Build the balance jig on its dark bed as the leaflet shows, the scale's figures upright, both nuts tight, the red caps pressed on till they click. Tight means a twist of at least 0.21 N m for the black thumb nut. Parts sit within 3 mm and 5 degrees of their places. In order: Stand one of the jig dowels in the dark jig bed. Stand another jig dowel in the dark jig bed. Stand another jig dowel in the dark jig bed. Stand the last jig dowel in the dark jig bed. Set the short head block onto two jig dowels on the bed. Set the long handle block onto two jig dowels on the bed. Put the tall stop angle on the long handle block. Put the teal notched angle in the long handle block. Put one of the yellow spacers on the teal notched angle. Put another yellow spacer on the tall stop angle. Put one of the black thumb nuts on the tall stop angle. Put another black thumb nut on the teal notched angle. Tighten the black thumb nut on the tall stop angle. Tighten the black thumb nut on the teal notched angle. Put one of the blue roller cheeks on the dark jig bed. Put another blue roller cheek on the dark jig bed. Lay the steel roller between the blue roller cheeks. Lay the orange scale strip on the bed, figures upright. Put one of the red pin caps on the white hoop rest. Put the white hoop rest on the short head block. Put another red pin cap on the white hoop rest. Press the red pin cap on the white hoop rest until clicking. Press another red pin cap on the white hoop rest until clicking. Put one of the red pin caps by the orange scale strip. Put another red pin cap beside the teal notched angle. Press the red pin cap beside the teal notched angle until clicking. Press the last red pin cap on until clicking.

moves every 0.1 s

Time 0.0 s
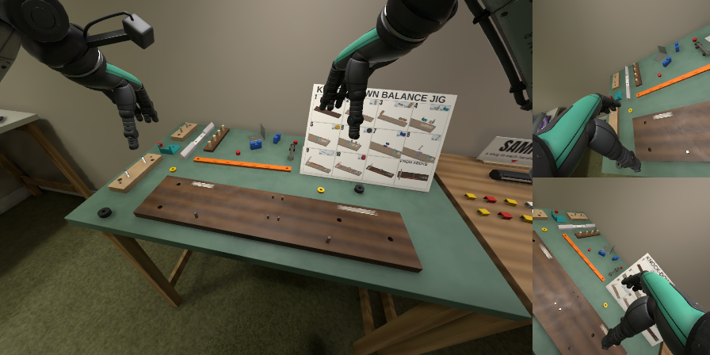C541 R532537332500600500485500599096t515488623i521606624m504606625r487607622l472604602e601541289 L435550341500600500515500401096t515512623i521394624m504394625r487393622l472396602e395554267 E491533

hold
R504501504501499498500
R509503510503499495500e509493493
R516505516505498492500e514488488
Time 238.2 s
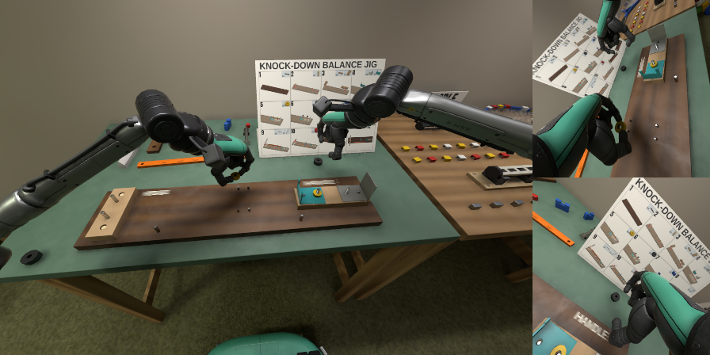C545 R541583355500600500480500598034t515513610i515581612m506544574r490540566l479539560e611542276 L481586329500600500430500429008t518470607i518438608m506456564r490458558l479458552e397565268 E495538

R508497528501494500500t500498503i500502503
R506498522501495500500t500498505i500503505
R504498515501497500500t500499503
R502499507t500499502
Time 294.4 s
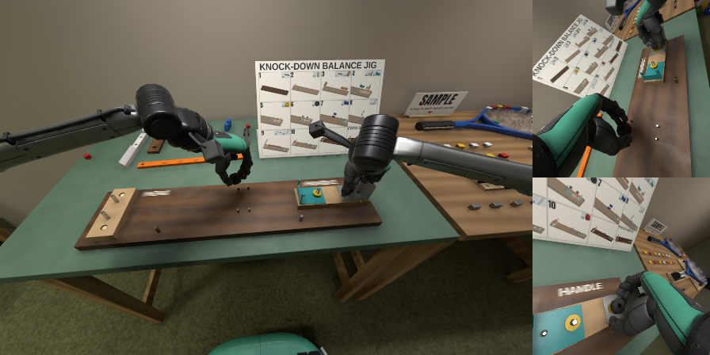C545 R553593331500600500562500578042t515518625i524575626m506575626r490540566l478539558e614546272 L481585329499600500430499429023t516473625i524436625m507434626r490459561l479460555e391541270 E495538

hold
hold
R500498499500496500500
R500497499500492500500
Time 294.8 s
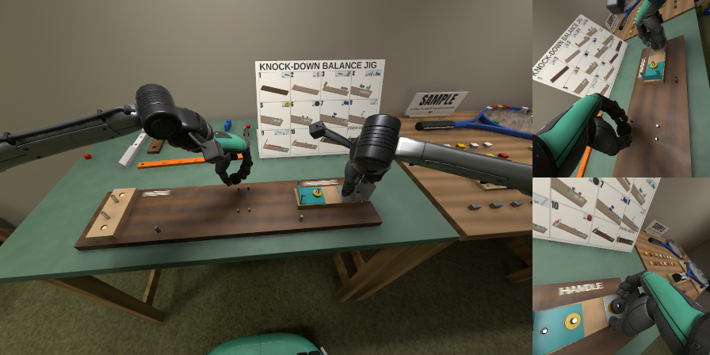C545 R553593331500600500561500579042t515518625i524575626m506575626r490540566l479539559e614546272 L481585329500600500430499429023t516473625i524436625m507434626r490459561l479460556e391541270 E495538

R500496500501488500500
R500496500501486500500
R500496500500484500500
R500495500500483500500
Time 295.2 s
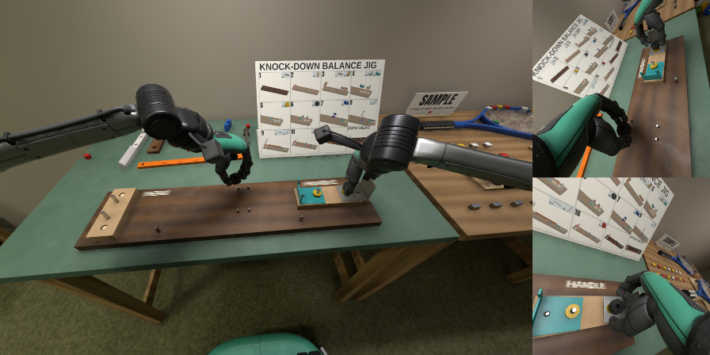C545 R553591331501600500541500591042t515518625i524575626m506575626r490540566l479539559e617544267 L481585329500600500430499429023t516473625i524436625m507434626r490459561l479460556e391541270 E495538

R500495500500483501500
R500496500501483501500
R501496500501483500500
R500496499500483500500
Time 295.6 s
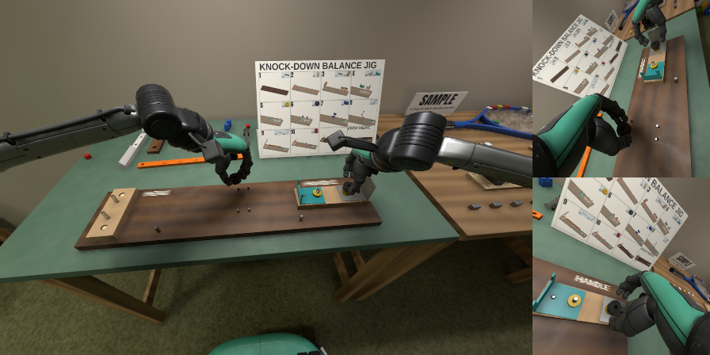C545 R553589331500600501520499598042t515518625i524575626m506575626r490540566l479539559e621542260 L481585329500600500430499429023t516473625i524436625m507434626r490459561l479460556e391541270 E495538

R500497500500483500500
R500498500500483500500
R500498501500484500500
R499498502500484501500
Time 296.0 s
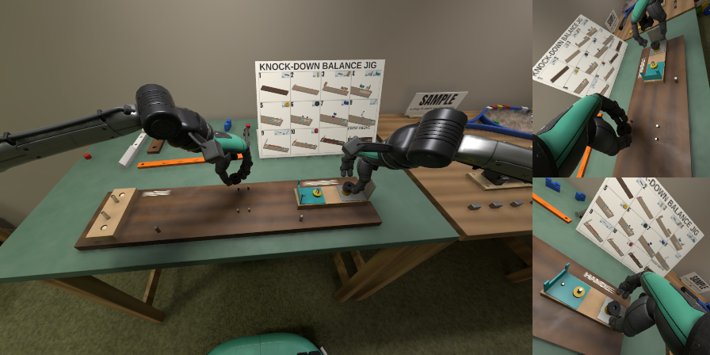C545 R553588331501600501492499600042t515518625i524575626m506575626r490540566l479539559e623540255 L481585329500600500430499429023t516473625i524436625m507434626r490459561l479460556e391541270 E495538

R498498504500483501500
R497499506500483500500
R497500507500485500500
R497501506500487500500
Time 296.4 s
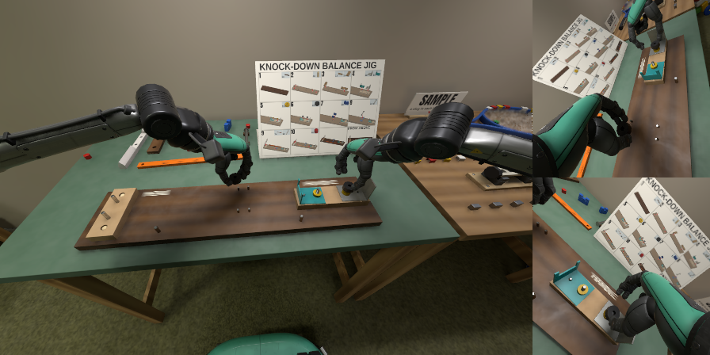C545 R551588333500600500469500595042t515518625i524575626m506575626r490540566l479539559e624540254 L481585329499600500430499429023t516473625i524436625m507434626r490459561l479460556e391541270 E495538

R498501504501489500500
R498500503501492500500
hold
hold
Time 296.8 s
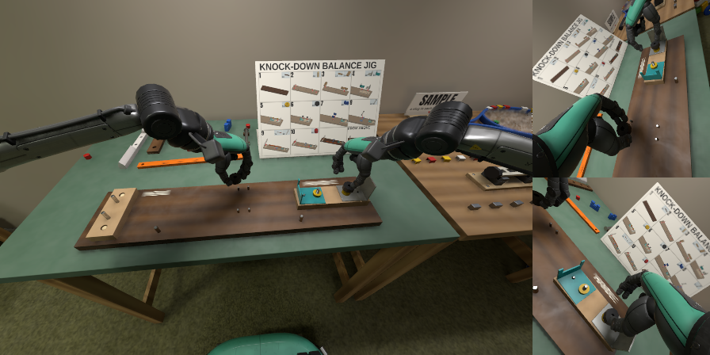C545 R551588334500600501460499592042t515518625i524575626m506575626r490540566l479539559e624540254 L481585329499600500430499429023t516473625i524436625m507434626r490459561l479460556e391541270 E495538

hold
R500502500
R500505501
R500505501
R499504500
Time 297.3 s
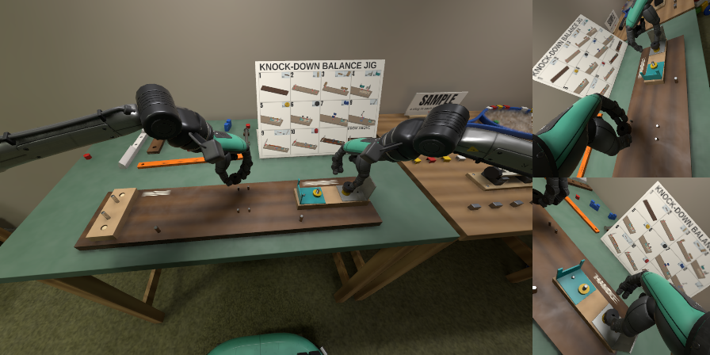C545 R551589335500600501461499592042t515518625i524575626m506575626r490540566l479539559e624540255 L481585329499600500430499429023t516473625i524436625m507434626r490459561l479460556e391541270 E495538

R497504499
R495504499
R494504500t501501500
R494504501
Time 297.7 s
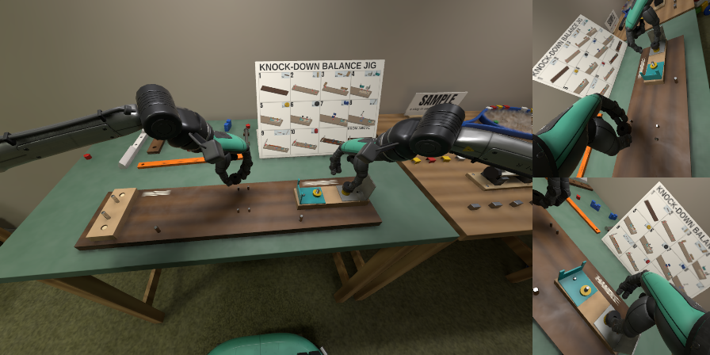C545 R549590335501600501461499592043t512517624i524575626m506575626r490540566l479539559e623541256 L481585329499600500430499429023t516473625i524436625m507434626r490459561l479460556e391541270 E495538

R495504503t504502500
R496504504500500501500t504503500
R497504505t505505500
R498504506
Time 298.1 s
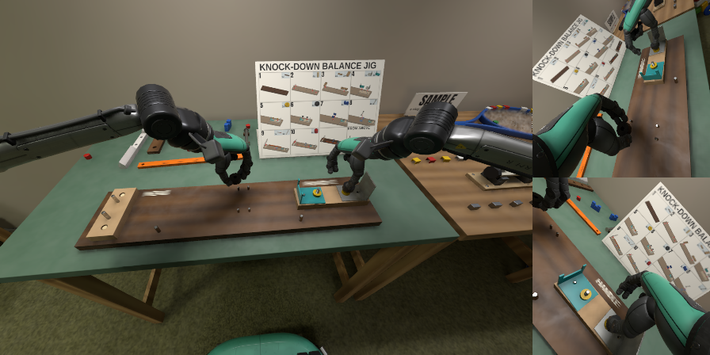C545 R548590336500600500460500592045t514515625i524575626m506575626r490540566l479539559e622541258 L481585329499600500430499429023t516473625i524436625m507434626r490459561l479460556e391541270 E495538

R500504506t504507500
R502505506t503507499
R503505505t501508499
R504505505
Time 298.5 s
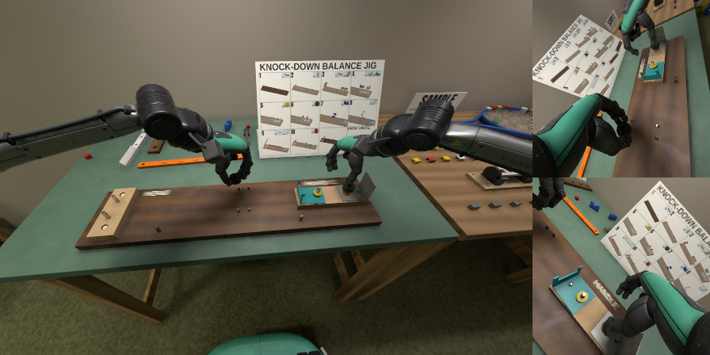C545 R548590338500600500460500592043t519517624i524575626m506575626r490540566l479539559e622542260 L481585329500600500430499429023t516473625i524436625m507434626r490459561l479460556e391541270 E495538

R506504504t498507499
R507504503t496506500
R508504501t495505500
R508504500t494503500
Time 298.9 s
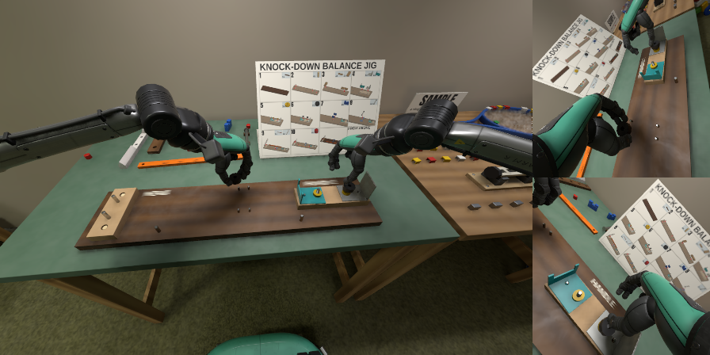C545 R550590339500600500461499592038t520522624i524575626m506575626r490540566l479539559e622541258 L481585329500600500430499429023t516473625i524436625m507434626r490459561l479460556e391541270 E495538

R507504498t493501500
R506504496t492499500
R505504495t492496500
R504504494t493494501
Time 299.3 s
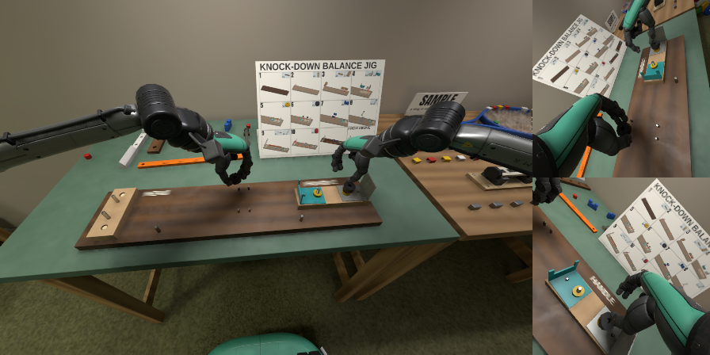C545 R552590338499600501461499592033t516527623i524575626m506575626r490540566l479539559e623541256 L481585329500600500430499429023t516473625i524436625m507434626r490459561l479460556e391541270 E495538

R502504493t494491501
R500504493t495489501
R498504494t497488502
R497504495t499487502
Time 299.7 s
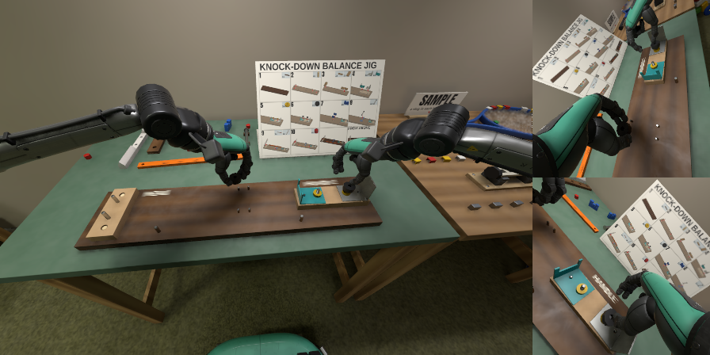C545 R551590336500600501461499592034t511526623i524575626m506575626r490540566l479539559e624540254 L481585329500600500430499429023t516473625i524436625m507434626r490459561l479460556e391541270 E495538

R496504496t500485502
R495504497t502485502
R494504498t504485501
R494504499t506486501
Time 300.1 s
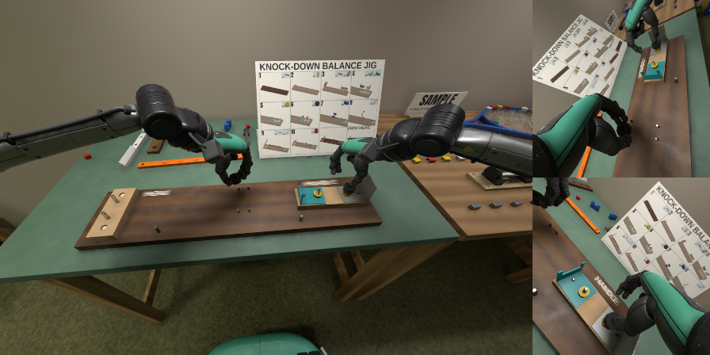C545 R549590335500600501460499592040t508521624i524575626m506575626r490540566l479539559e623541256 L481585329500600500430499429023t516473625i524436625m507434626r490459561l479460556e391541270 E495538

R495504500t508487501
R496505501t510489501
R496504502t511490501
R497504503t513492501e498498505
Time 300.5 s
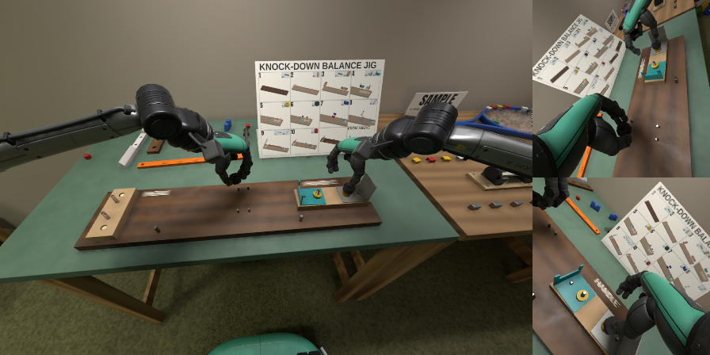C545 R548590337500600501460499592046t508514624i524575626m506575626r490540566l479539559e622542258 L481585329499600500430499429023t516473625i524436625m507434626r490459561l479460556e391541270 E495538

R498504504t514495501
R500505503t514498501
R501505502t513501501
R502505502t513504501
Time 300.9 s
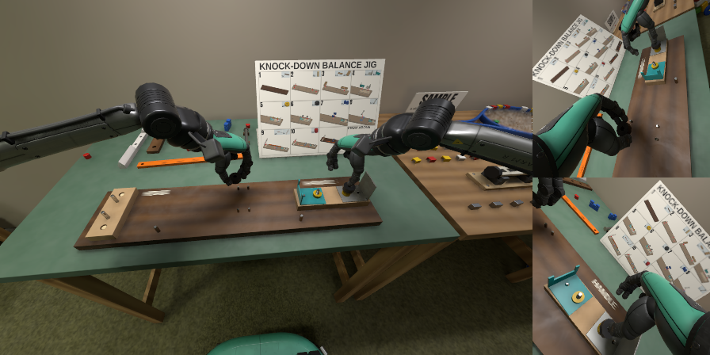C545 R549590339501600501460500592051t513509625i524575626m506575626r490540566l479539559e622541259 L481585329499600500430499429023t516473625i524436625m507434626r490459561l479460556e391541270 E495538

R501505501t512506500
Rt510508500
Rt509510499
R498505500t509512499
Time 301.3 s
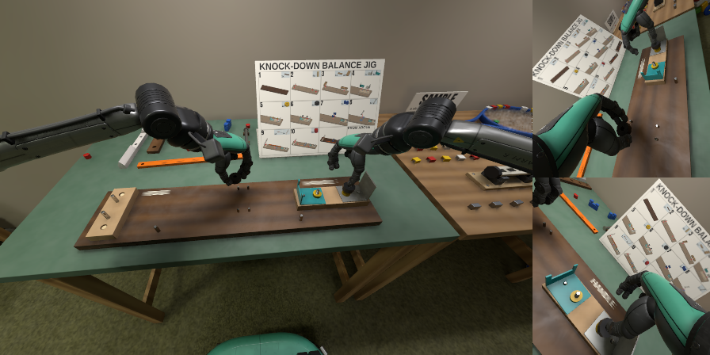C545 R549589339500600500460500592050t517510625i524575626m506575626r490540566l479539559e622541259 L481585329499600500430499429023t516473625i524436625m507434626r490459561l479460556e391541270 E495538

Rt507512499
Rt506513499
Rt506514499
R498502501t505515499
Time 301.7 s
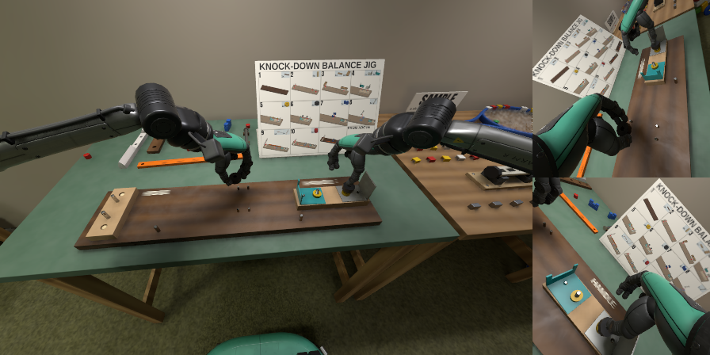C545 R549590339501600500460500592048t517512625i524575626m506575626r490540566l479539559e622541259 L481585329499600500430499429023t516473625i524436625m507434626r490459561l479460556e391541270 E495538

R498499501t505516499
R498497501t505515498
R497495501t504513498
R499496500t496496500
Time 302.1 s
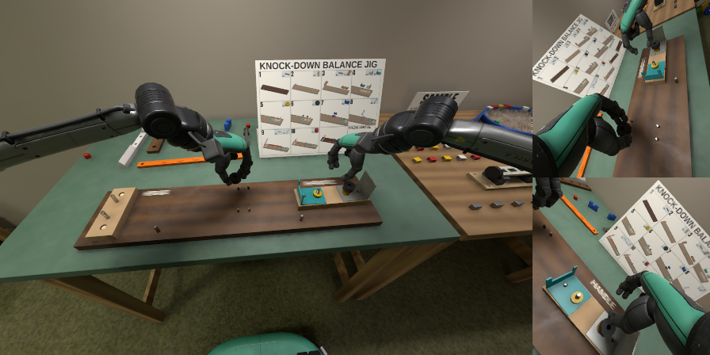C545 R549589339500600500460500592033t522527623i524575626m506575626r490540566l479539559e622540259 L481585329499600500430499429023t516473625i524436625m507434626r490459561l479460556e391541270 E495538

Rt494491501
hold
Rt497495501
hold
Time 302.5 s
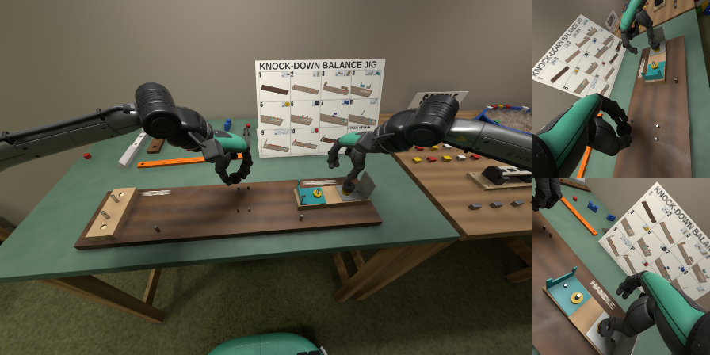C545 R549588339500600501460499592041t516520624i524575626m506575626r490540566l479539559e622540259 L481585329499600500430499429023t516473625i524436625m507434626r490459561l479460556e391541270 E495538

R501499497500498500500
R502499494500496500500
R504499490500494500500
R505500488500493500500
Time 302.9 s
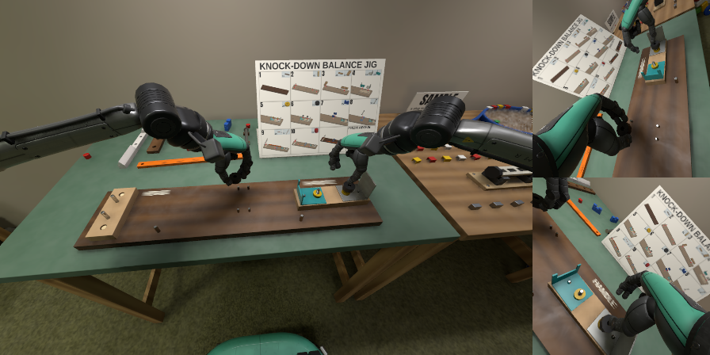C545 R550588337500600501456499590042t516519625i524575626m506575626r490540566l479539559e623540256 L481585329500600500430499429023t516473625i524436625m507434626r490459561l479460556e391541270 E495538

R505500487500492500500
R505500487500491500500m500499500
R505501488500492500500
R504503489499493500500t500502500i500499500
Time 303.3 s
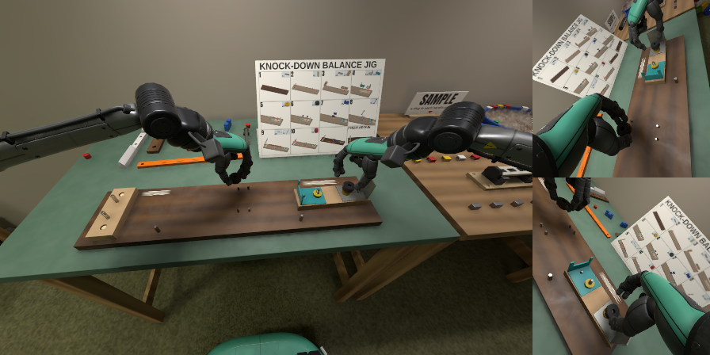C545 R552588331500600501445499584041t515519625i524575626m506575626r490540566l479539559e625538250 L481585329500600500430499429023t516473625i524436625m507434626r490459561l479460556e391541270 E495538

R502507493t500501500m500499500
R501509497500498500500t500502500
R500509500i500498500m500499500
R500506500
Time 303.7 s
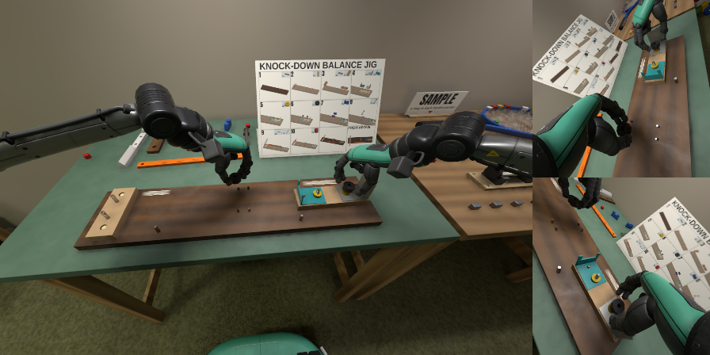C545 R552591330500600501442499581039t516520625i524574626m506574625r490540566l479539559e625538249 L481585329500600500430499429023t516473625i524436625m507434626r490459561l479460556e391541270 E495538

R500503500m500499500
R500501500t499500500
hold
hold
R501501500t500502500i500499500m500499500
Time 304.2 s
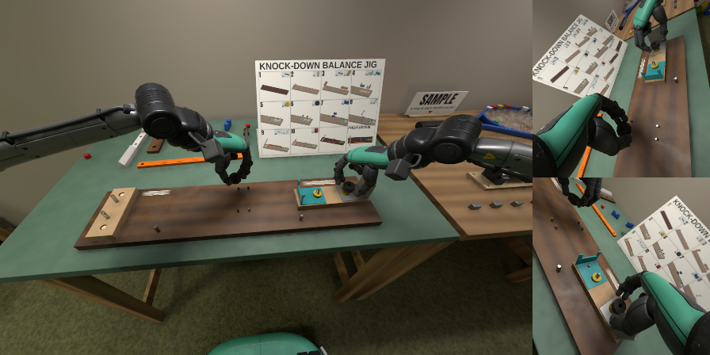C545 R552592330500600501442499581037t515521625i524573626m506573625r490540566l479539559e625539249 L481585329499600500430499429023t516473625i524436625m507434626r490459561l479460556e391541270 E495538

R501501501t500504500i500496500m500497500
Rt500506500i500494500m500495500
R500500500t500506500i500494500m500495500
Rt500505500i500495500m500495500
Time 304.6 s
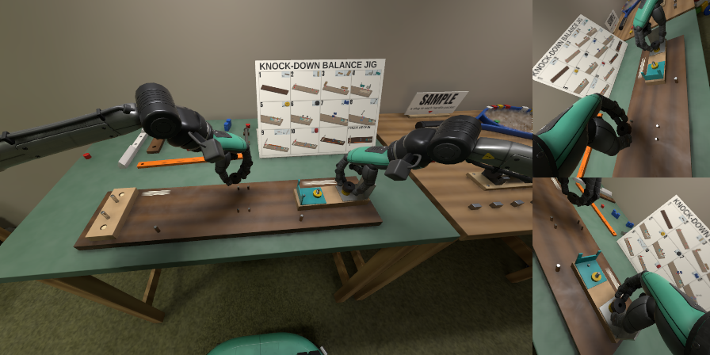C545 R553593330500600501442499581027t515526625i524567626m506569625r490540566l479539559e625539249 L481585329499600500430499429023t516473625i524436625m507434626r490459561l479460556e391541270 E495538

Rt500505499i499497499m500497499
Rt501511497i499494498m500495498r500500497l500500498
R500500500500502500500t501514496i499494498m500494498
R500499500500510500500t501512497m500495498r500500497l501500497
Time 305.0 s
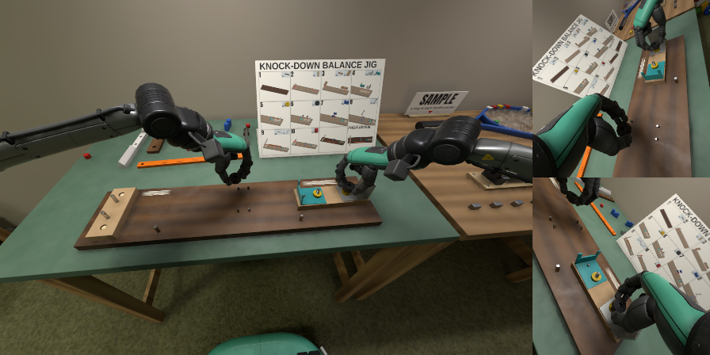C545 R553593330500600501444499583022t515528624i524565625m507567625r490540564l479539558e625539249 L481585329499600500430499429023t516473625i524436625m507434626r490459561l479460556e391541270 E495538

R500499500500518500500i499494499m500494498r500500497
R500499500500526500500r500500497l501500498
R500500500500530500500r500500497l500500498
R500500500500532500500
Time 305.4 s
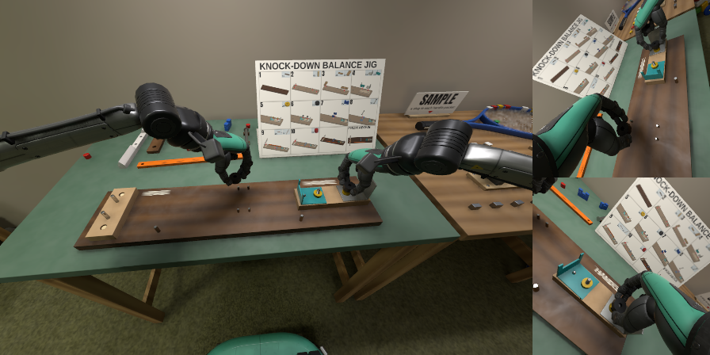C545 R553593330500600501479499598022t514528624i524565625m507567625r490540561l479539555e625539251 L481585329499600500430499429023t516473625i524436625m507434626r490459561l479460556e391541270 E495538

R500499500500533500500t502509498i499496499m499495499r500500497l500500498
R500499500500533500500t502508498m499496499l500501498
R500500501500533500500t502507498r500501497l500501498
R500500500499533500500i500497499e485506531
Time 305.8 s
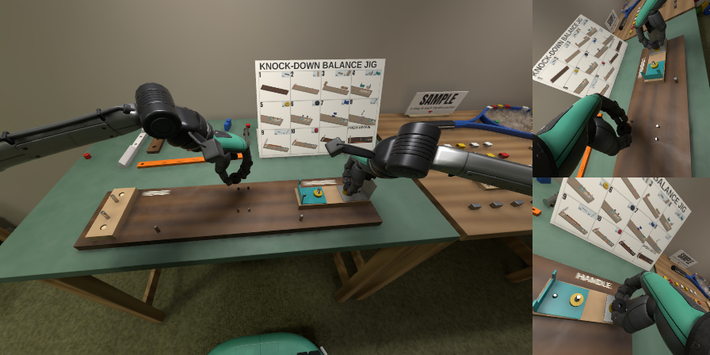C545 R553593330499600501527499596023t515528624i523565625m506567625r490541558l479540553e621543260 L481585329499600500430499429023t516473625i524436625m507434626r490459561l479460556e391541270 E495538

R500499500499532500500t501506499m500497499r500502499l500501499
R500499500499529499500t501507499
R499500500500524499500t502509498
R499500500500514499500m500496499r499501499
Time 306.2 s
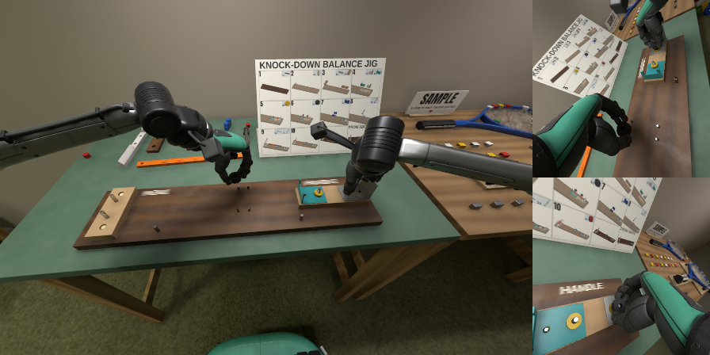C546 R553592330500600501561499579023t514528624i524565625m506567625r490542557l478541552e615545271 L481584329499600500430499429023t516473625i524436625m507434626r490459561l479460556e391541270 E495538

Ri499496499
Rt502508498
hold
Rt501506499i500497500m500497499
Rt500502500i500499500m500499500
Rt500499500i500501500m500501500
Rt500499500i500502500m500502500
Rt500498500i500502500m500502500
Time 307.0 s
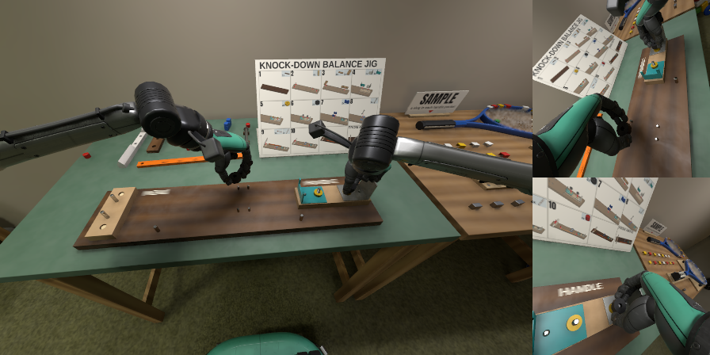C546 R553592330501600501562499578027t514526625i524567626m506569626r490543557l478541552e614545272 L481584329500600500430499429023t516473625i524436625m507434626r490459561l479460556e391541270 E495538

Rt500498500i500503500m500503500
Rt500495500i500506500m500505500r500499501l500500501
Rt501495500m500503500r500499504l501498503
Rl501498506
Rt501499500
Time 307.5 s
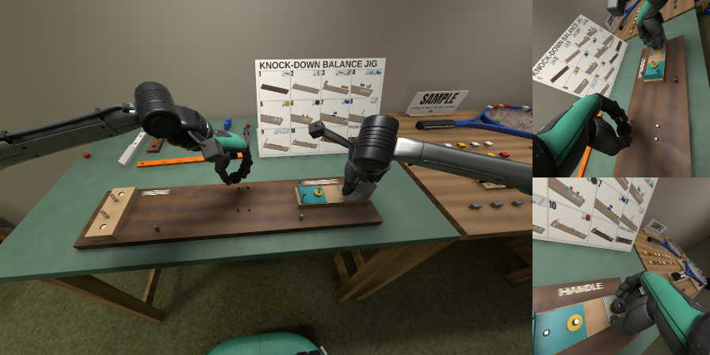C546 R553592330501600501562499578036t515521625i524572626m506573626r490541560l479540555e614545272 L481584329499600500430499429023t516473625i524436625m507434626r490459561l479460556e391541270 E495538

R500499499500498500500r500498504
R500499499500489500500l500500502
R500500500500478500500r500498503l500500502
R501500500500468500500r500500502
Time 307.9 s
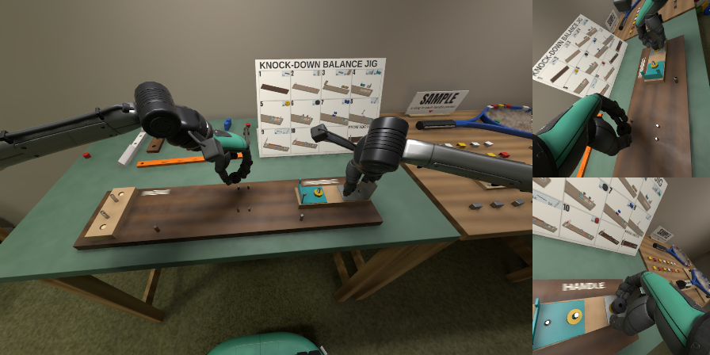C546 R553592330501600500549499587036t515521625i524573626m506573626r490539564l479539559e617544268 L481584329500600500430499429023t516473625i524436625m507434626r490459561l479460556e391541270 E495538

R501500499500462501500
R500499499500460501500r500501501
R500499499500460500500r500501501
R500499500500460500500
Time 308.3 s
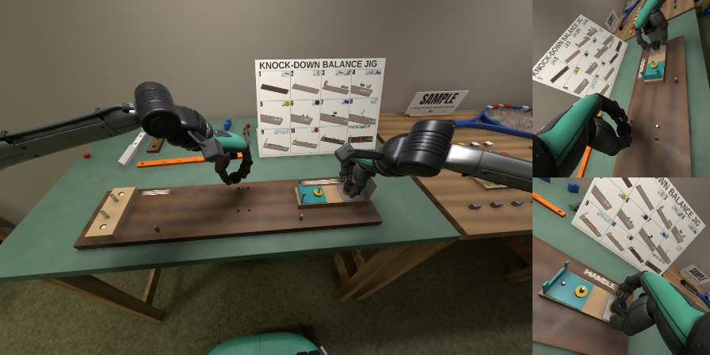C546 R553593330501600500495500600036t515521625i524573626m506573626r490540565l479539559e623540255 L481584329500600500430499429023t516473625i524436625m507434626r490459561l479460556e391541270 E495538

R500499500500460501500r500500501
R500499500500464501500
R501499500501471501500
R500499501501483501500
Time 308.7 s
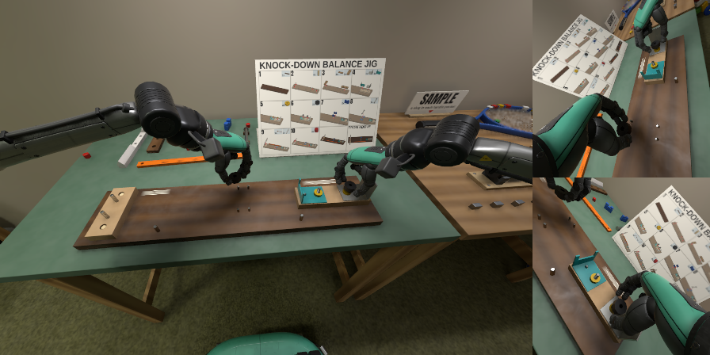C546 R553592330501600500446500584036t515521625i524573626m506573626r490540566l479539559e625539249 L481584329500600500430499429023t516473625i524436625m507434626r490459561l479460556e391541270 E495538

hold
hold
R500500499t500501500i500499500m500499500
hold
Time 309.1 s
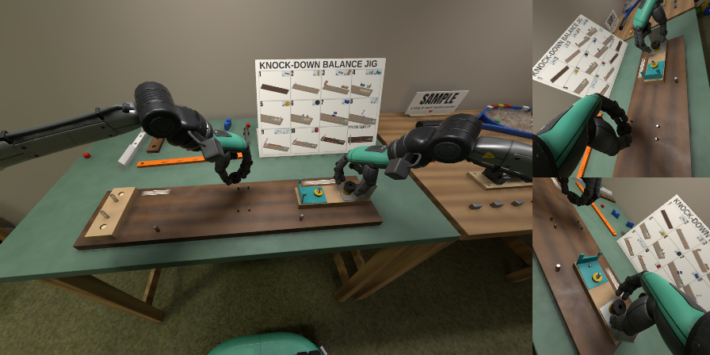C546 R553592330500600501442499581036t515521625i524573626m506572626r490540566l479539559e625539249 L481584329500600500430499429023t516473625i524436625m507434626r490459561l479460556e391541270 E495538

hold
Rt500503500i500496500m500496500
Rt500505500i500494500m500494500
Rt500505500i500494500m500494500
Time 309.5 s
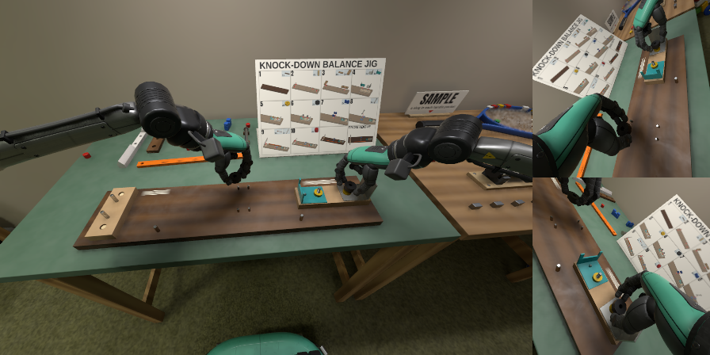C546 R553592330500600501442499582029t515524625i524569626m506569626r490540566l479539559e625539249 L481584329499600500430499429023t516473625i524436625m507434626r490459561l479460556e391541270 E495538

Rt500501500i500498500m500499500
Rt500506498i499497499m500497498r500500499
Rt501513496i499494498m500494497r500500497l500500497
R500500500500501500500t501517496i499493498m500492497l501500497
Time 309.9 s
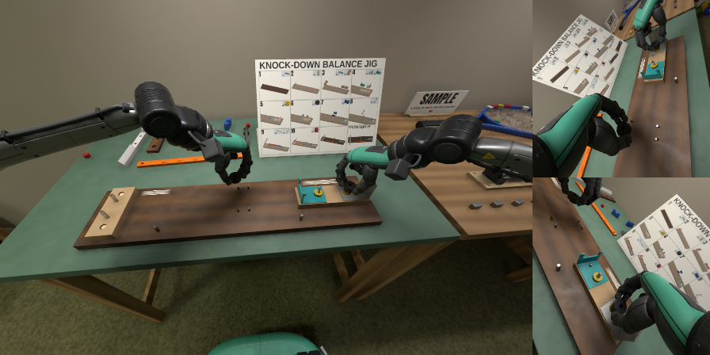C546 R553593330500600501442500582022t515528624i524564625m506566625r490540564l479539558e625539249 L481584329499600500430499429023t516473625i524436625m507434626r490459561l479460556e391541270 E495538

R500499500500509500500t501517495i499493498m500491497r500500497
R500499500500519500500t501517495r500500497l501501497
R500499500500526500500t501515495
R500499500500530500500t502514496i499495498r500500497
